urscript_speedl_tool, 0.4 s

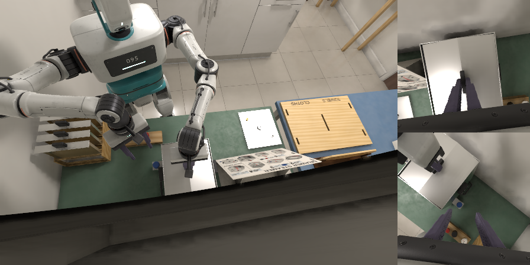R -168 701 214, 11 99 -13, -78 0 -62, 64. L 15 773 173, 1 100 -8, -99 0 -15, 12. Base. Camera 1056, 7 92 39, 100 -8 0

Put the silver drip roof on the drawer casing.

speedl(in_tool([0.000, 0.000, 0.000, 0.00, 0.00, 0.00]), a=5) # right
rq_move(128) # right
speedl(in_tool([-0.002, -0.002, 0.020, 0.00, 0.00, 0.00]), a=5) # left
rq_move(254) # left
set_base([0.000, 0.000, 0.000])
